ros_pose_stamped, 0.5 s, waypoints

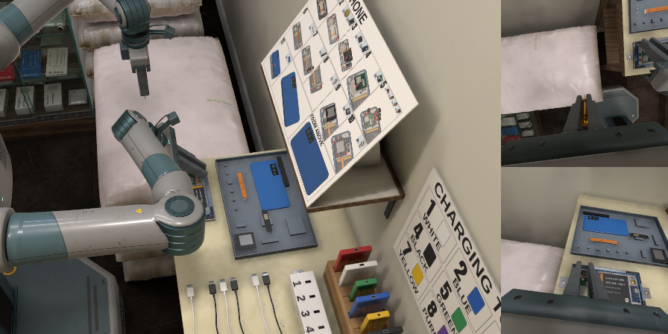R 592 66 33, 64 -1 -77, -2 -100 0, 16. L 470 292 141, 0 0 -100, 0 -100 0, 10. Base. Camera 474 -846 1219, 17 59 -79, 98 -21 5
right_pose: {position: {x: 0.5918, y: 0.0660, z: 0.0331}, orientation: {x: 0.940, y: -0.009, z: 0.342, w: 0.001}}
right_gripper: {position: 0.0162}
left_pose: {position: {x: 0.4703, y: 0.2921, z: 0.1406}, orientation: {x: 1.000, y: 0.001, z: 0.000, w: 0.001}}
left_gripper: {position: 0.0103}
base: {forward: 0.0000, left: 0.0000, turn_left: 0.000}

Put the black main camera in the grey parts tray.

right_pose: {position: {x: 0.5919, y: 0.0661, z: 0.0313}, orientation: {x: 0.942, y: -0.008, z: 0.337, w: 0.002}}
right_gripper: {position: 0.0102}
left_pose: {position: {x: 0.4704, y: 0.2919, z: 0.1408}, orientation: {x: 1.000, y: 0.005, z: -0.001, w: 0.003}}
left_gripper: {position: 0.0000}
base: {forward: 0.0001, left: 0.0000, turn_left: 0.000}
